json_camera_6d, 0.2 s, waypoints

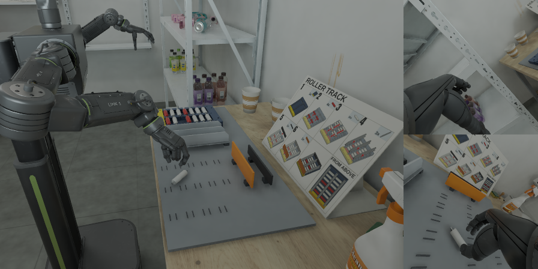R -82 80 856, 0 88 47, 97 12 -23, 27, tips 13 21 104, 19 60 105, 5 60 105, -8 34 55, -18 33 50. L -301 -469 1466, 30 80 52, -91 40 -9, 81, tips 13 10 103, 18 -89 104, 3 -90 105, -11 -90 102, -24 -88 86. Base. Camera 541, 0 -89 -46
{"right": {"position": [-0.082, 0.080, 0.856], "rotation": [0.259, -0.452, 0.854, 0.966, 0.119, -0.230], "gripper": 0.027, "thumb": [0.013, 0.021, 0.104], "index": [0.019, 0.060, 0.105], "middle": [0.005, 0.060, 0.105], "ring": [-0.008, 0.034, 0.055], "little": [-0.018, 0.033, 0.050]}, "left": {"position": [-0.301, -0.469, 1.466], "rotation": [0.282, 0.445, -0.850, -0.912, 0.399, -0.094], "gripper": 0.081, "thumb": [0.013, 0.010, 0.103], "index": [0.018, -0.089, 0.104], "middle": [0.003, -0.090, 0.105], "ring": [-0.011, -0.090, 0.102], "little": [-0.024, -0.088, 0.086]}, "base": [0.000, 0.000, 0.000]}

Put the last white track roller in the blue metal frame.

{"right": {"position": [-0.082, 0.093, 0.862], "rotation": [0.394, -0.422, 0.817, 0.919, 0.180, -0.350], "gripper": 0.030, "thumb": [0.013, 0.018, 0.105], "index": [0.020, 0.061, 0.106], "middle": [0.005, 0.061, 0.105], "ring": [-0.008, 0.034, 0.056], "little": [-0.018, 0.033, 0.050]}, "left": {"position": [-0.301, -0.469, 1.466], "rotation": [0.282, 0.444, -0.850, -0.912, 0.400, -0.094], "gripper": 0.081, "thumb": [0.013, 0.010, 0.103], "index": [0.018, -0.089, 0.104], "middle": [0.003, -0.090, 0.105], "ring": [-0.011, -0.090, 0.102], "little": [-0.024, -0.088, 0.086]}, "base": [0.000, 0.000, 0.000]}
